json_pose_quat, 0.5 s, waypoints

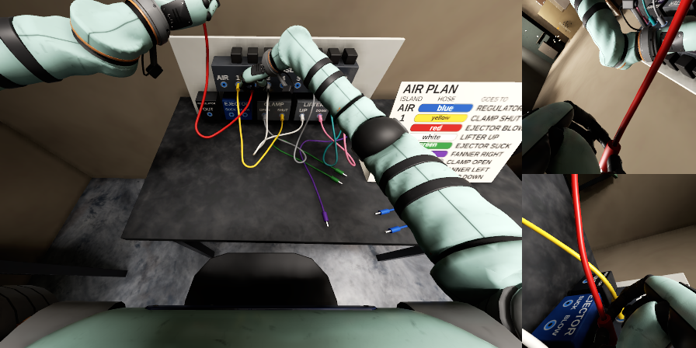R 662 32 174, 44 7 -89, 2 100 9, 3, tips 16 27 90, 16 48 91, 6 38 53. L 594 119 416, 99 -7 8, 8 99 -10, 3, tips 15 -27 90, 15 -48 92, 6 -38 53. Base. Head 0 52. Camera 122 2 522, 53 0 -85, 0 -100 0
{"right": {"position": [0.662, 0.032, 0.174], "rotation": [0.227, 0.018, 0.973, 0.041], "gripper": 0.003, "thumb": [0.016, 0.027, 0.090], "index": [0.016, 0.048, 0.091], "middle": [0.006, 0.038, 0.053]}, "left": {"position": [0.594, 0.119, 0.416], "rotation": [0.733, -0.012, 0.677, -0.064], "gripper": 0.003, "thumb": [0.015, -0.027, 0.090], "index": [0.015, -0.048, 0.092], "middle": [0.006, -0.038, 0.053]}, "base": [0.000, 0.000, 0.000], "head": [0.001, 0.908]}

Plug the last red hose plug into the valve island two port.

{"right": {"position": [0.663, 0.032, 0.174], "gripper": 0.000, "thumb": [0.016, 0.040, 0.084], "index": [0.018, 0.036, 0.084]}, "left": {"position": [0.595, 0.119, 0.416], "gripper": 0.000, "thumb": [0.016, -0.035, 0.086], "index": [0.016, -0.043, 0.089]}}
